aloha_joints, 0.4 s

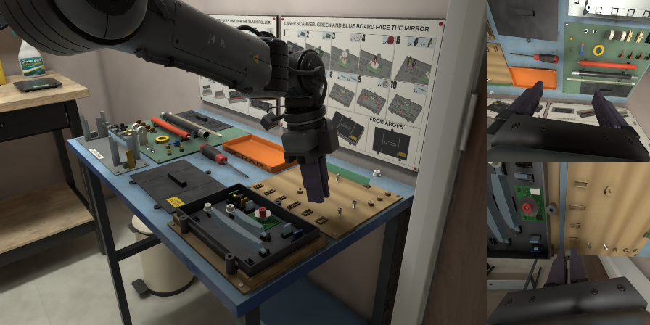R joints -21 15 -11 97 12 -74 80, 299 -314 65, 6 -22 -97, 97 25 0, 12. L joints -22 -1 -4 125 -34 -93 31, 323 170 235, 19 -2 -98, 12 99 0, 94. Torso joints 727. Base. Camera -147 -679 385, 56 72 -41, 78 -62 -3
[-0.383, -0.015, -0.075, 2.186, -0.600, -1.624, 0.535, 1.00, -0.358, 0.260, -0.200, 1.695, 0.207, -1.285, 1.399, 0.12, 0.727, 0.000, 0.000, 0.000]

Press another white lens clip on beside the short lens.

[-0.383, -0.013, -0.076, 2.187, -0.600, -1.624, 0.537, 1.00, -0.532, 0.269, -0.273, 1.784, 0.421, -1.254, 1.534, 0.00, 0.727, 0.000, 0.000, 0.000]
